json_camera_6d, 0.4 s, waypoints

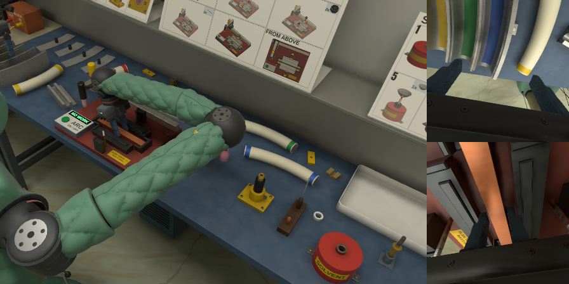R -344 -44 1400, 14 82 56, 56 -53 63, 31. L -854 -385 1523, -8 73 68, 79 46 -40, 110. Camera 992, 8 -73 -68
{"right": {"position": [-0.344, -0.044, 1.400], "rotation": [-0.816, -0.229, 0.531, 0.562, -0.531, 0.634], "gripper": 0.031}, "left": {"position": [-0.854, -0.385, 1.523], "rotation": [0.603, -0.503, 0.619, 0.793, 0.461, -0.398], "gripper": 0.110}}

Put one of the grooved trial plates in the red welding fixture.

{"right": {"position": [-0.311, -0.101, 1.355], "rotation": [-0.840, -0.119, 0.529, 0.509, -0.509, 0.694], "gripper": 0.031}, "left": {"position": [-0.854, -0.385, 1.522], "rotation": [0.603, -0.503, 0.619, 0.793, 0.462, -0.398], "gripper": 0.110}}
